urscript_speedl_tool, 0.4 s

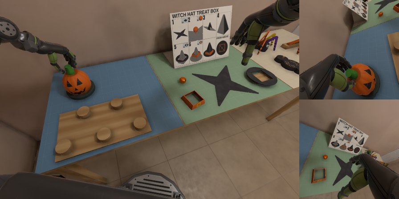R 288 222 376, 0 100 0, 15 0 99, 96, tips 15 -12 123, 21 106 124, 4 106 125, -13 107 122, -28 104 102. L -374 368 474, 0 100 -1, -58 -1 -82, 38, tips 15 -20 125, 21 -73 126, 4 -72 125, -13 -72 122, -28 -75 110. Base. Camera 518, 0 79 62, 100 0 0

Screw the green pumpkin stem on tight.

speedl(in_tool([-0.001, 0.001, 0.001, 0.00, 0.00, 0.00]), a=5) # right
rq_move(0) # right
set_thumb([0.000, 0.000, 0.000]) # right
set_index([0.000, 0.000, 0.000]) # right
set_middle([0.000, 0.000, 0.000]) # right
set_ring([0.000, 0.000, 0.000]) # right
set_little([0.000, 0.000, 0.000]) # right
speedl(in_tool([0.004, 0.001, 0.002, 0.00, 0.01, -1.59]), a=5) # left
rq_move(157) # left
set_thumb([0.000, -0.004, 0.000]) # left
set_index([0.000, 0.000, 0.000]) # left
set_middle([0.000, 0.000, 0.000]) # left
set_ring([0.000, 0.000, 0.000]) # left
set_little([0.000, 0.000, 0.000]) # left
set_base([0.000, 0.000, 0.000])
